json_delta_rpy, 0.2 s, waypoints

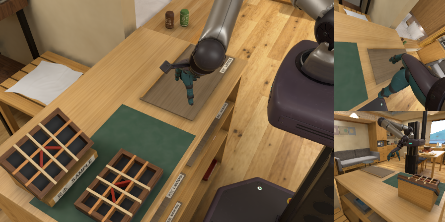R 407 27 151, 0 0 -100, 69 -73 0, 96, tips 15 -12 123, 24 105 124, 6 106 125, -10 41 66, -22 39 59. Base. Camera 120 689 810, 32 -61 -73, -88 -47 0

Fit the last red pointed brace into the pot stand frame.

{"arm": {"position": {"x": -6.3, "y": -48.2, "z": -0.5}, "rotation": {"roll": -0.2, "pitch": 0.1, "yaw": 0.0}, "thumb": {"thumb_x": 0.1, "thumb_y": -0.3, "thumb_z": -0.1}, "index": {"index_x": -0.1, "index_y": 0.4, "index_z": -0.1}, "middle": {"middle_x": 0.0, "middle_y": 0.4, "middle_z": -0.1}, "ring": {"ring_x": 0.0, "ring_y": -0.2, "ring_z": -0.7}, "little": {"little_x": 0.4, "little_y": 0.1, "little_z": -0.6}}, "base": {"forward": -0.1, "left": 0.0, "turn_left": 0.0}}
